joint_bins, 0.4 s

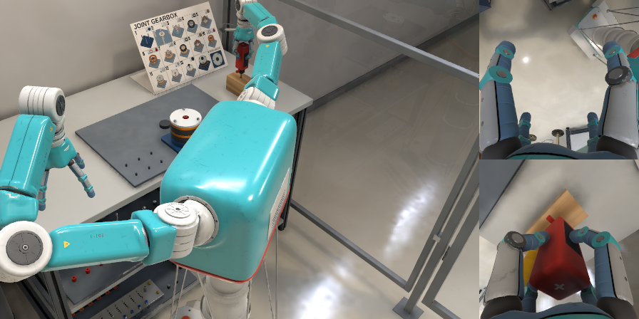R joints 37 104 -50 41 -70 91 -112, 253 -815 1030, 0 0 -100, -44 -90 0, 38, tips 0 -25 123, 26 0 123, 0 26 123, -25 0 123. L joints 96 76 -46 116 -54 114 -16, 322 270 1203, 0 0 -100, 0 -100 0, 126, tips 0 73 123, 73 0 123, 0 -73 123, -73 0 123. Torso joints 435. Base. Camera -266 888 1947, 21 -74 -64, -94 -33 6

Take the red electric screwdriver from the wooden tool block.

130 127 128 126 126 130 127 42 128 136 123 116 128 120 128 117 120 140 128 120 128 128 128 128 128 128 128 255 128 128 128 128 128 128 128 128 128 128 128 128 128 128 128 128
